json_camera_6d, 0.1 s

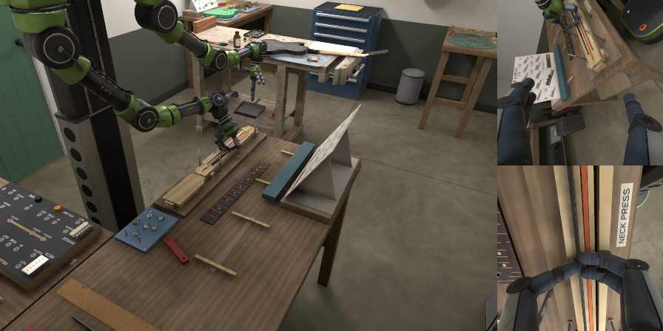R -95 -65 1625, -3 83 55, -89 -28 37, 0, tips 0 -10 129, 12 8 130, -12 7 131. L 43 -391 1856, 6 92 -40, -29 40 87, 126, tips 0 75 145, 12 -74 147, -12 -74 147. Base. Camera 1787, 2 -82 -57
{"right": {"position": [-0.095, -0.065, 1.625], "rotation": [-0.464, 0.475, -0.748, -0.885, -0.281, 0.371], "gripper": 0.000, "thumb": [0.000, -0.010, 0.129], "index": [0.012, 0.008, 0.130], "middle": [-0.012, 0.007, 0.131]}, "left": {"position": [0.043, -0.391, 1.856], "rotation": [-0.956, -0.064, -0.285, -0.287, 0.398, 0.871], "gripper": 0.126, "thumb": [0.000, 0.075, 0.145], "index": [0.012, -0.074, 0.147], "middle": [-0.012, -0.074, 0.147]}, "base": [0.000, 0.000, 0.000]}

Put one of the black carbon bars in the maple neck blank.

{"right": {"position": [-0.094, -0.066, 1.627], "rotation": [-0.464, 0.476, -0.747, -0.885, -0.281, 0.371], "gripper": 0.000, "thumb": [0.000, -0.007, 0.127], "index": [0.012, 0.006, 0.129], "middle": [-0.012, 0.005, 0.129]}, "left": {"position": [0.043, -0.391, 1.856], "rotation": [-0.956, -0.064, -0.285, -0.287, 0.398, 0.871], "gripper": 0.126, "thumb": [0.000, 0.075, 0.145], "index": [0.012, -0.074, 0.147], "middle": [-0.012, -0.074, 0.147]}, "base": [0.000, 0.000, 0.000]}
